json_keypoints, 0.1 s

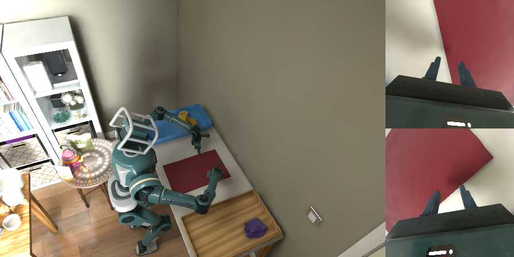R 541 -107 826, 17 37 -91, 88 -47 -3, 47. L 535 157 827, 15 -10 -98, -38 -93 4, 43. Base. Camera -39 -993 2451, 28 62 -73, 93 -36 4
{"right": {"points": [521.1, -151.7, 935.7, 511.8, -91.4, 827.0, 570.5, -123.0, 825.0]}, "left": {"points": [516.9, 169.9, 944.7, 523.6, 128.1, 828.0, 547.3, 186.6, 825.5]}, "base": [0.0, 0.0, 0.000]}

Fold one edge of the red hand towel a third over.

{"right": {"points": [548.9, -149.5, 935.0, 546.2, -88.3, 827.0, 599.7, -122.8, 824.9]}, "left": {"points": [542.8, 178.5, 942.9, 550.6, 132.6, 827.9, 581.4, 187.7, 825.4]}}
